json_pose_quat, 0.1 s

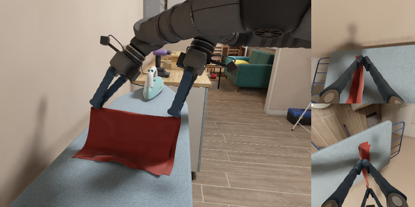R 567 148 1017, 29 33 -90, -1 94 35, 0. L 797 151 1017, 56 29 -78, 1 -94 -35, 1. Camera 479 666 1223, 25 -91 -33, -96 -27 2
{"right": {"position": [0.567, 0.148, 1.017], "rotation": [0.147, 0.023, 0.973, 0.175], "gripper": 0.000}, "left": {"position": [0.797, 0.151, 1.017], "rotation": [0.171, -0.941, 0.048, -0.287], "gripper": 0.001}}

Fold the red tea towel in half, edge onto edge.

{"right": {"position": [0.566, 0.090, 0.965], "rotation": [0.144, 0.026, 0.969, 0.198], "gripper": 0.001}, "left": {"position": [0.797, 0.094, 0.966], "rotation": [0.195, -0.936, 0.055, -0.288]}}
